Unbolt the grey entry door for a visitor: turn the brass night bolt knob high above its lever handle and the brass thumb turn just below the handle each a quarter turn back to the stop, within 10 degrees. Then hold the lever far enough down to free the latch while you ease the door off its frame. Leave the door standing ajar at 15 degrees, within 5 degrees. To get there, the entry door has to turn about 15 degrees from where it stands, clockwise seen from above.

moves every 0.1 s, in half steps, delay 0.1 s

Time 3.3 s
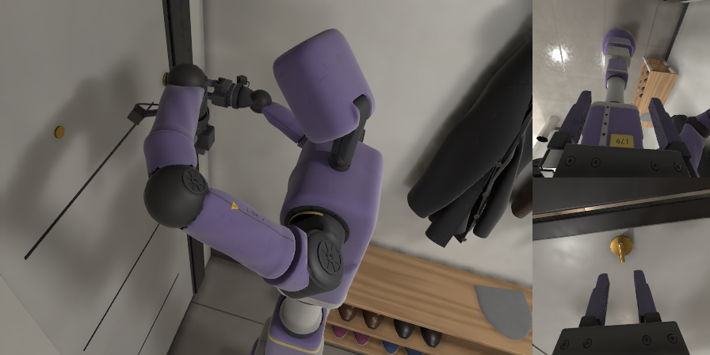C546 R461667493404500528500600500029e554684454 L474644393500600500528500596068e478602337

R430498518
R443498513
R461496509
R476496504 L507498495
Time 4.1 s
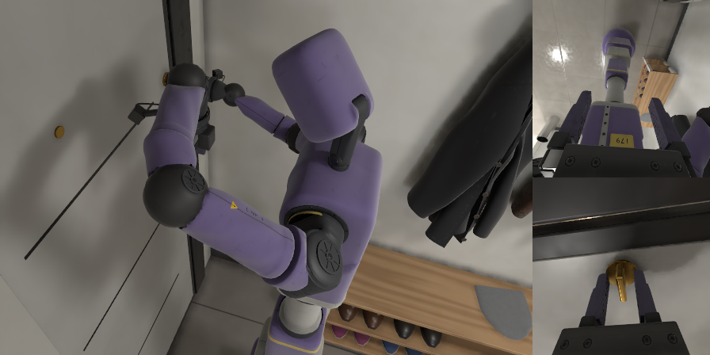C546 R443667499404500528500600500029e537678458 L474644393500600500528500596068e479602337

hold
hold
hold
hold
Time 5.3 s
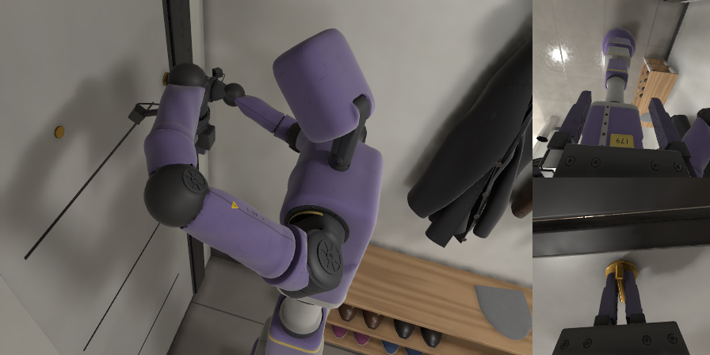C546 R443667499404500528503599511008e538677459 L474644393500600500528500596068e479602337

R504498494600500470500
R504498494601502469500
R502500495600502470500
R502500495593502470500
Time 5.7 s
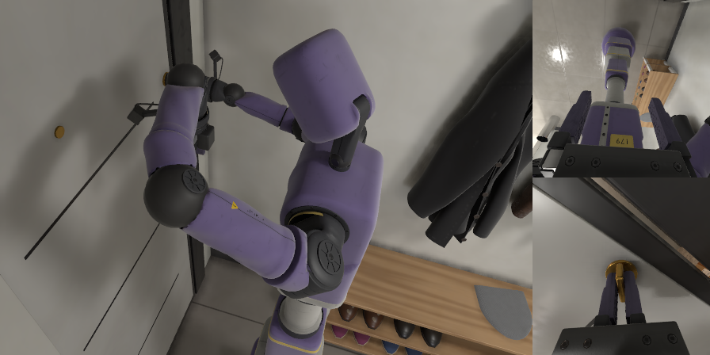C546 R443666499404499528521565573008e541673463 L473644393500600500528500596068e478602337

R503500497584504473500
R503500497562504478500
R503500497540504486521
R504500499519504493500
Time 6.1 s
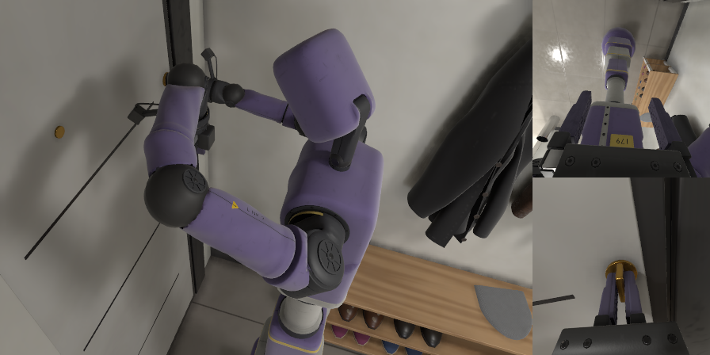C546 R443666499404499528528507596008e542670465 L474644393500600500528500596068e478602337

hold
R503498497499502498500
hold
hold
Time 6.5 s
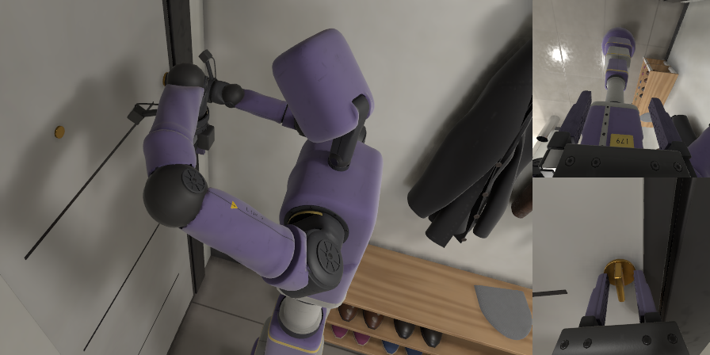C546 R443667499404499529529498596029e542670465 L474644393500600500528500596068e478602337

hold
R550502480
R590508467496500501500
R579518471474500509500
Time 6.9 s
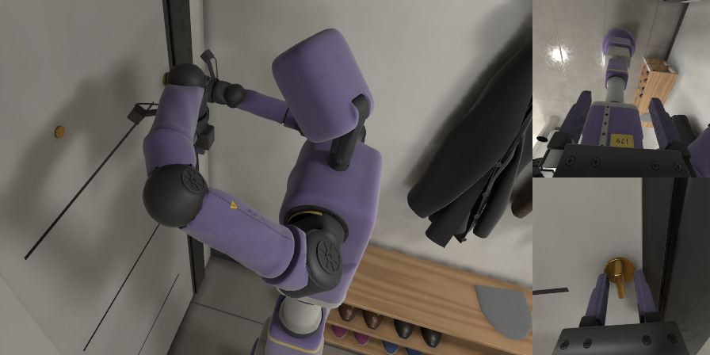C546 R447667498404500529529498596029e546672465 L473644393500600500528500596068e479602337

R545528482450500515500
R519540489439500519500
R506546494433500521500
R504548494433500521500
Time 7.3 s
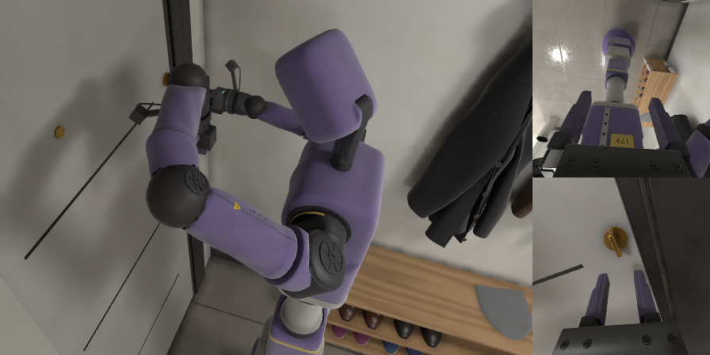C546 R459673494404500529528531591029e556677460 L474644393500600500528500596068e478602337

R509548495433500521500
R511548494433498521500
R511546494433498519500
R511546494433500519500
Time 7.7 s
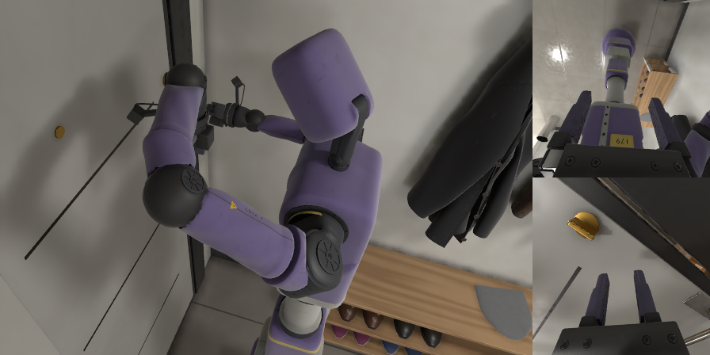C546 R459685494404500529519576563029e557678459 L473644393500600500528500596068e478602337

R508546493434500518500
R506546494434498518500
R506542494439498519500
R506524494462500511500
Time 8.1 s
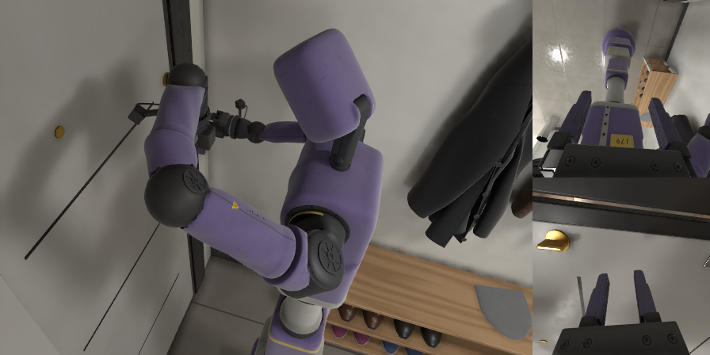C546 R461696494404500528505598517029e556674462 L474644393500600500528500596068e478602337

R504506494
hold
hold
R502498495
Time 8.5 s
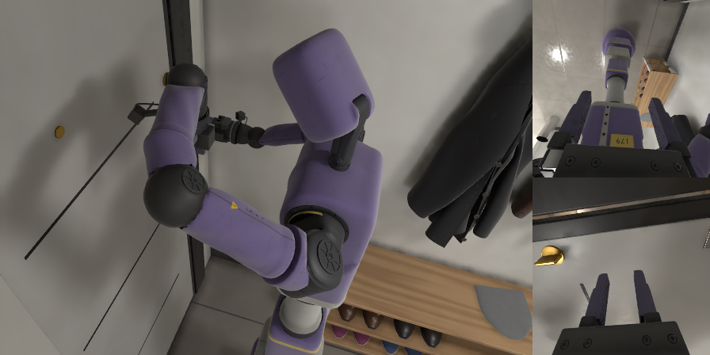C546 R461699493404500528500600500029e555674463 L474644393500600500528500596068e478602337

R502502495 L503504497
R502506495e496514499 L502510495e491522505
R502514495e497524499 L502516495e489536506
R502522495e496530499 L502524495e489542506
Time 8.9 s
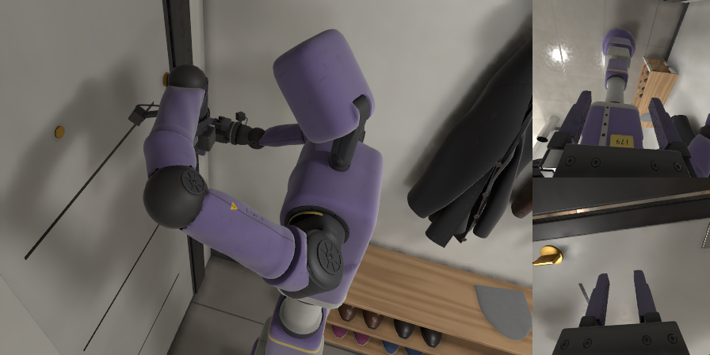C546 R461700493404500528500600500029e555675462 L474645393500600500528500596068e478604337

R503528497e496534499 L501530497e490546508
R503534497e495542498 L503536497e490552508
R501540497e493544498 L503542497e489554506
R502546495e489544499 L502550495e489558504
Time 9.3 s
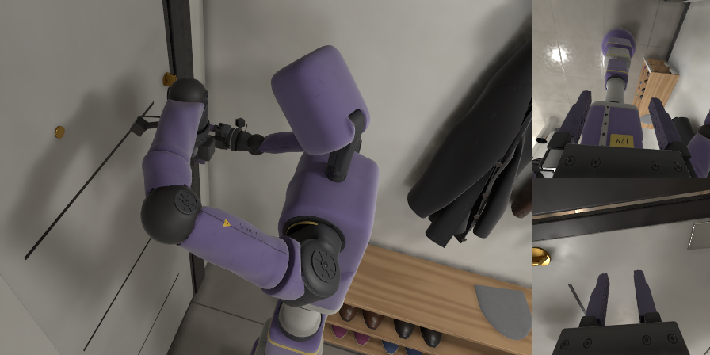C546 R461707493404500528500600500029e555683462 L474652393500600500528500596068e476614337

R502546495e491544499 L502550495e489556504
R502540495e493542498 L501542496e493550505
R502536495e494540500 L503536497e496546506
R503536497e494540500 L503538497e496548506
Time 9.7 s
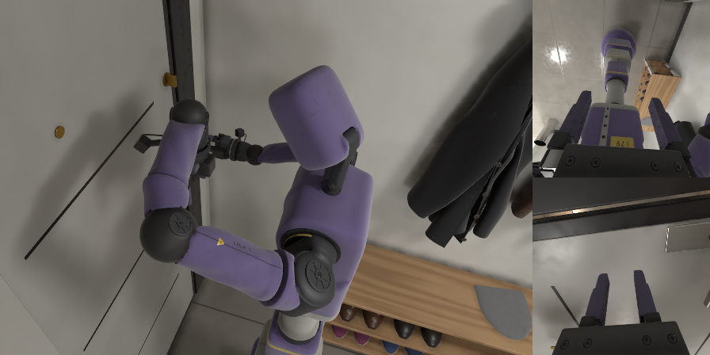C546 R461718493404500528500600500029e554692461 L474663393500600500528500596068e474625338

R503536497e494542500 L503540497e494550506
R502534495e496540499 L502538495e496548506
R502534495e496540501 L502534495e496544506
R502536495e494540500 L503538497e496546506
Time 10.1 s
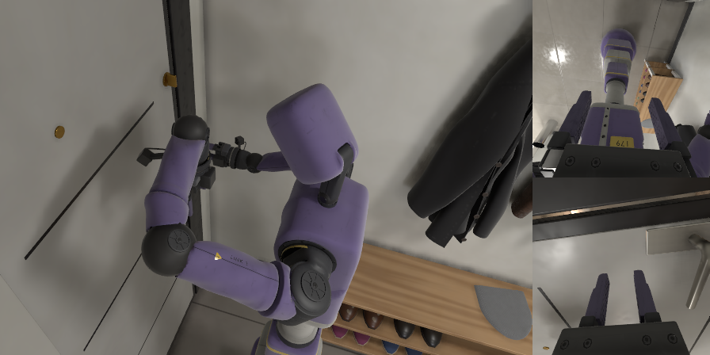C546 R461726493404500528500600500029e554701461 L474671393500600500528500596068e473635338

R502536495e494540500 L503540497e496546506
R503536497e494540500 L501538497e496546506
R503536497e494540502 L501536496e496544506
R501534497e496540501 L503536497e496546506
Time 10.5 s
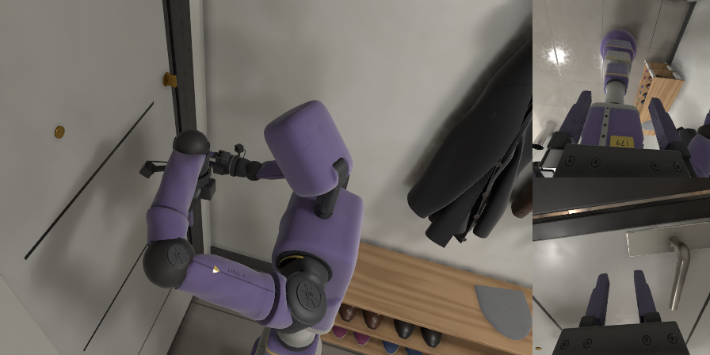C546 R462735493404500528500600500029e554710461 L474680393500600500527500596068e472645338

R501538496e494542500 L503540497e496548506
R502538495e494542500 L503542497e496548506
R503536497e496540501 L502540495e495546504
R503538497e494542500 L502540495e495548504
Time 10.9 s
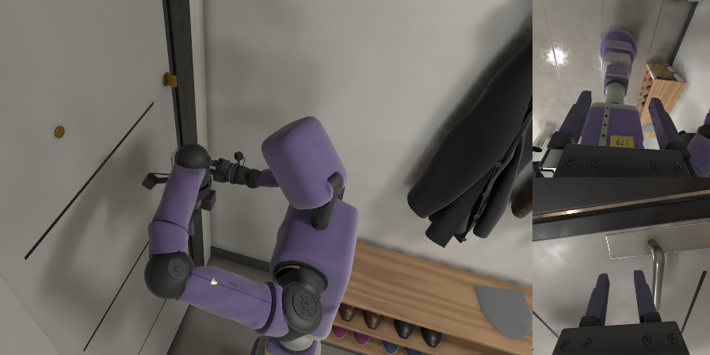C546 R461744493404500528500600500029e554719461 L474689393500600500528500596068e471655339

R502538495e494542500 L501540497e494548506
R502536495e496540499 L501538497e496546506
R503536497e496540501 L501536497e496544506
R503538497e494542502 L503538497e496546506
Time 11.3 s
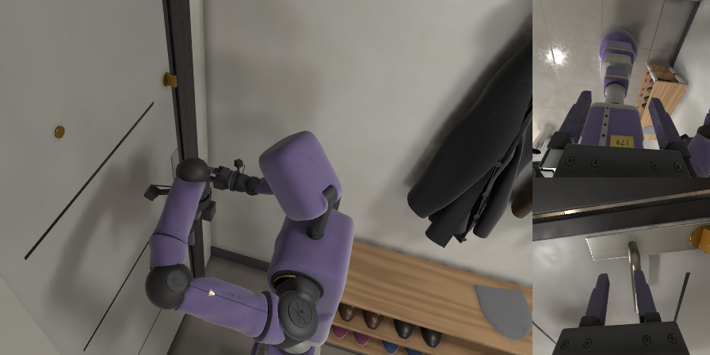C546 R461753493404500528500600500029e555728461 L474698393500600500528500596068e470665339

R501538497e494542500 L503542497e495548504
R501536497e496542499 L502540495e495546504
R503536497e496540501 L501538496e496546506
R502538495e496540501 L501538497e494546506
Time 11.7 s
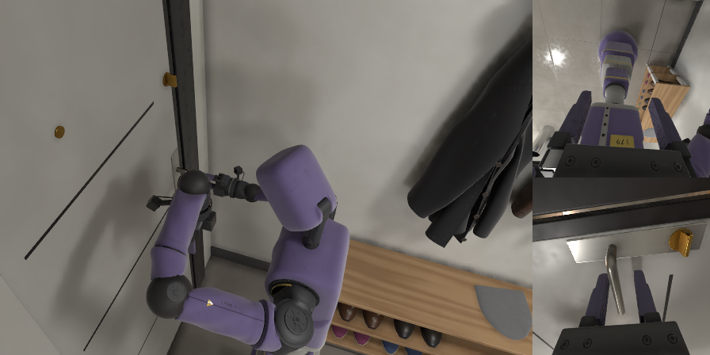C546 R461762493404500528500600500029e555737461 L474707393500600500528500596068e469675339

R502536495e496540501 L503538497e494546506
R502536495e496542499 L503540497e494548506
R503538497e494542500 L503540497e494548506
R501536497e494540502 L503538497e494546506
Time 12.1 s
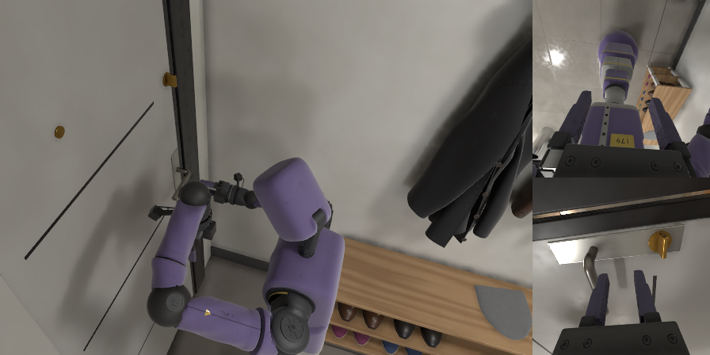C546 R462771493404500528500600500029e555746461 L474715393500600500528500596068e468685340

R501536497e494540502 L501538497e496546506
R503536497e496542501 L501540497e494546506
R503536497e496542501 L503538497e494548506
R501532496e498542501 L503534497e494546506
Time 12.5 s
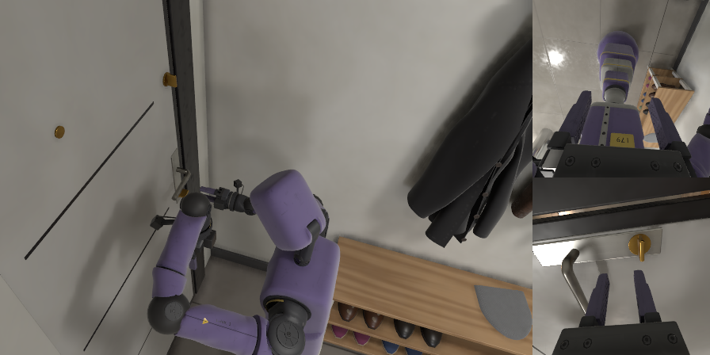C546 R462779493404500528500600500029e555755461 L474724393500600500528500596068e467695341

R501526496e500542500 L502528495e496542508
R503520497e498530501 L503520497e496534506
R503510497e496516501 L501514497e496524506
R503504497e494508500 L501508497e498514505
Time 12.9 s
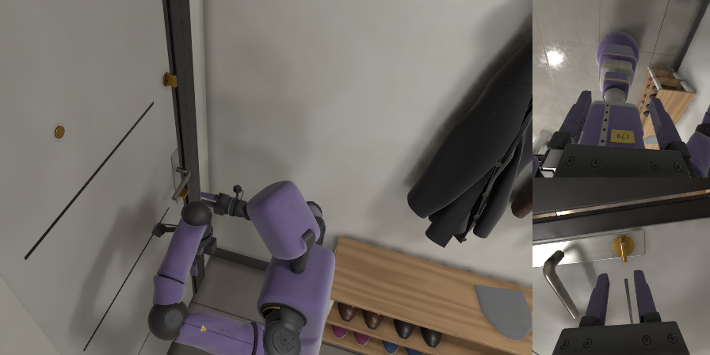C546 R461786493404500528500600500029e556763461 L474730393500600500528500596068e466703341

hold
hold
R495498498
R467498507
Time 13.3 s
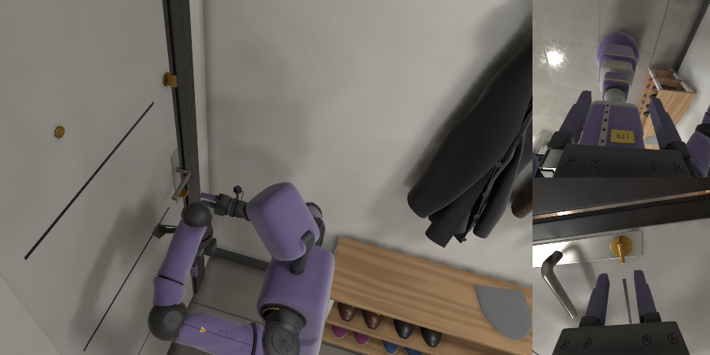C546 R462787493404500528500600500029e556764461 L474731393500600500528500596068e465705342

R438498517
R433498519
R442498516498500501500
R460496512
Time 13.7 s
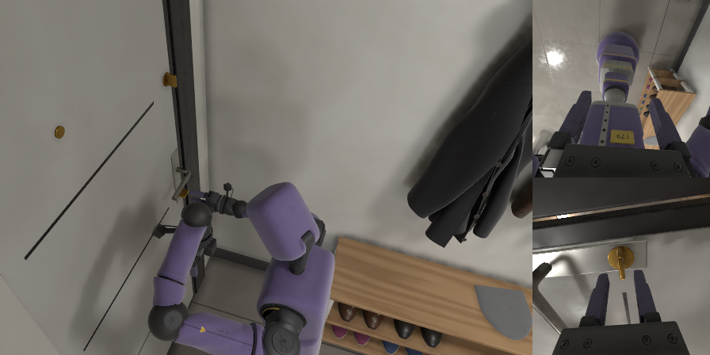C546 R450787497404500528500600500029e544764462 L474731393500600500528500596068e465705342

R474496505500500500500
R489496499
hold
hold
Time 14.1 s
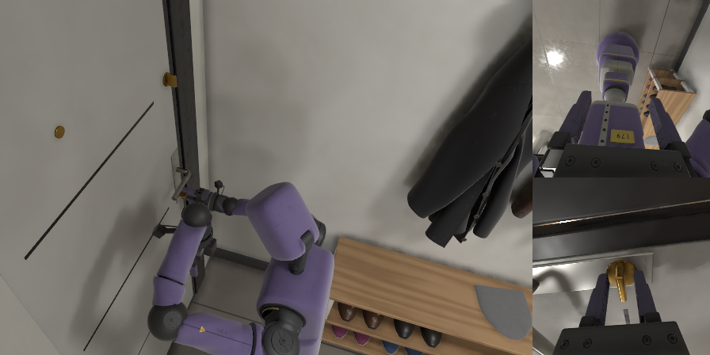C546 R443787499404500528499600500029e535763463 L474731393500600500528500596068e465705342

R503498497500500500471
hold
hold
hold
R502496495
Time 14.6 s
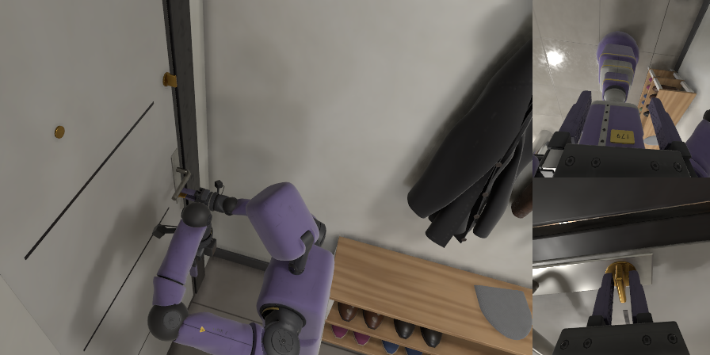C546 R443787499404500528500600500010e535763463 L474731393500600500528500596068e465705342

hold
hold
hold
R502498495520500495500
R502498495552500486500
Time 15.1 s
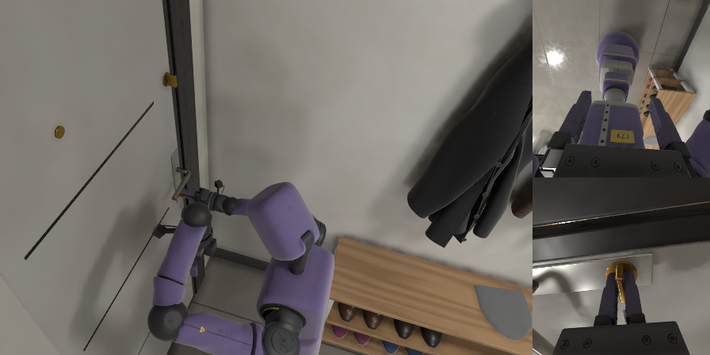C546 R443787499404500528500600502008e535763463 L474731393500600500528500596068e465705342

R502498495581500476500
R502498495595500474500
R502498495600500472500
R502500495602500471500
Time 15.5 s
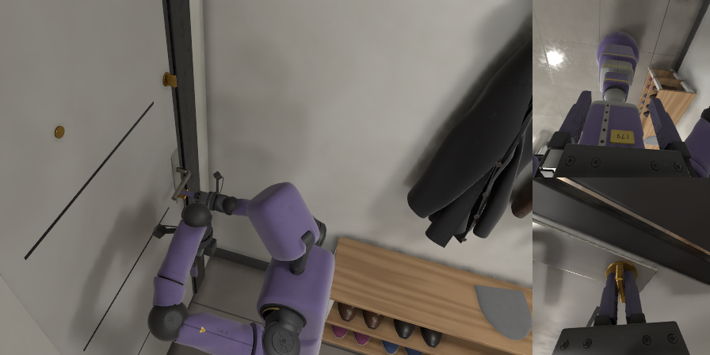C546 R443786499404500528517579559008e535765462 L474731393500600500528500596068e465705342

R503500497598502472500
R503502497591502475500
R503502497573502479500
R504502499550502487500
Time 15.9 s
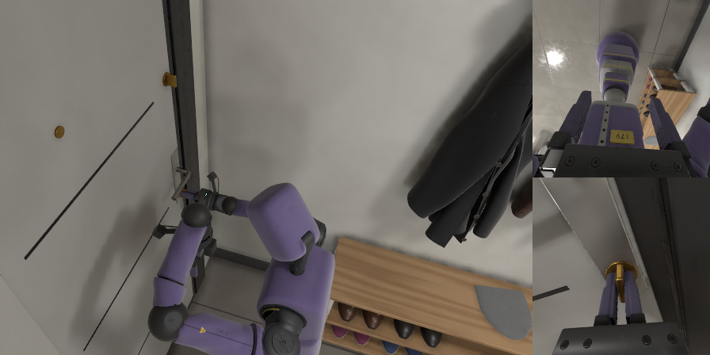C546 R443786499404500528527518595008e535767460 L474731393500600500527500596068e465705342

R504502499529500492521
hold
R504500499502502499500
L503498497
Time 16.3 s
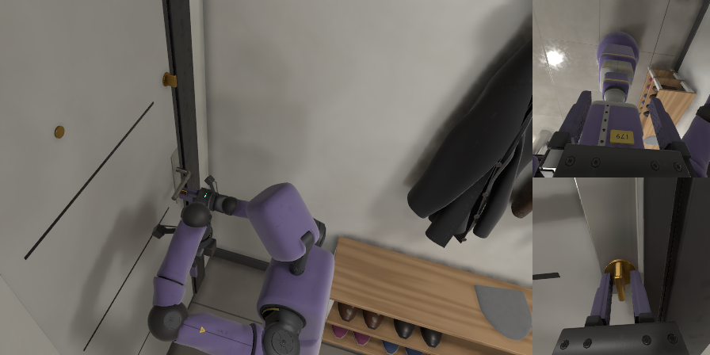C546 R443787499404500528528499596028e535767459 L474732393500600500528500596068e465705342

hold
R502496495499500498500
hold
hold
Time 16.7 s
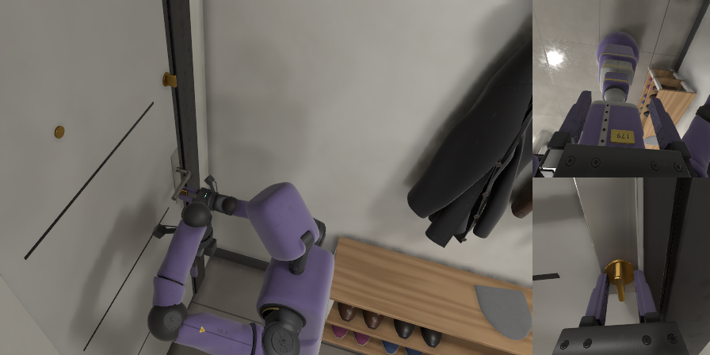C546 R443787499404501528528499596029e535768459 L474731393500600500528500596068e465705342

hold
R545496482
R583492469497500503512
R572480464479492514500
R539470465460484524500
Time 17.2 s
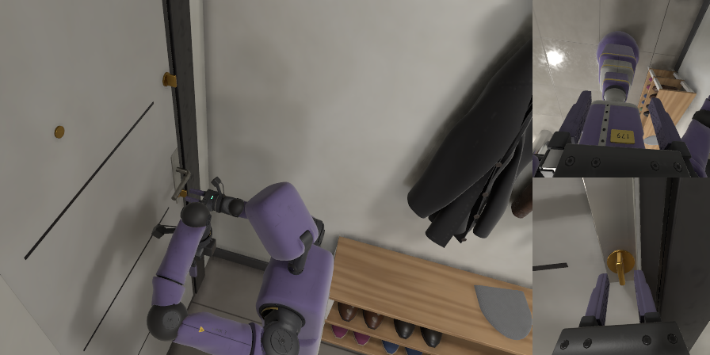C546 R452786496404501528528501596029e546770458 L474731393500600500528500596068e465705342

R512466466447480531500
R499462466442476535500
R497458467440476535500
R500458468440476535500
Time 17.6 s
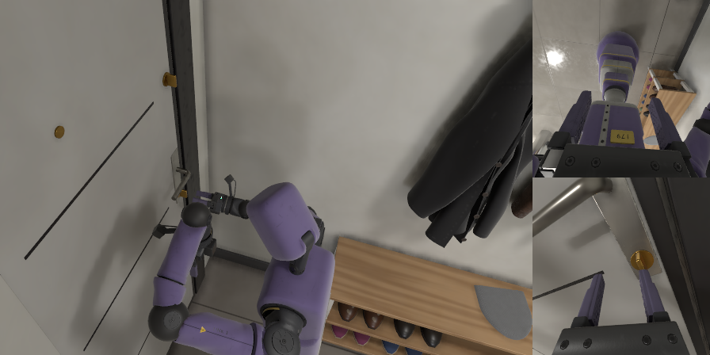C546 R456779489402488516510540591041e552766460 L474731393500600500527500596068e465705342

R500458468440476535500
R498458469440476535500
R498458469440476535500
R497456472440476535500
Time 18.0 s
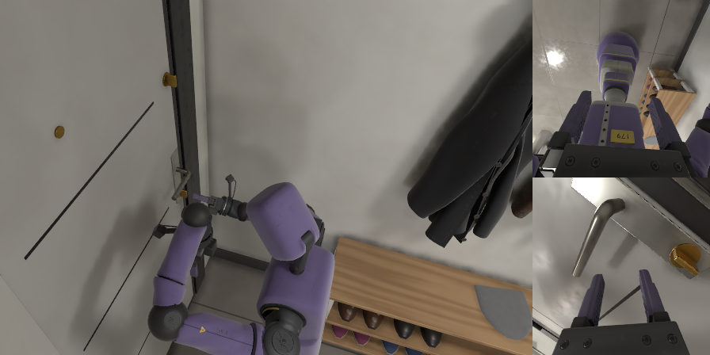C546 R455771483406468510481576563041e550766461 L474731393500600500528500596068e465705342

R494460477442478535500
R487460481445480532500
R467454490467486520500
R448450497
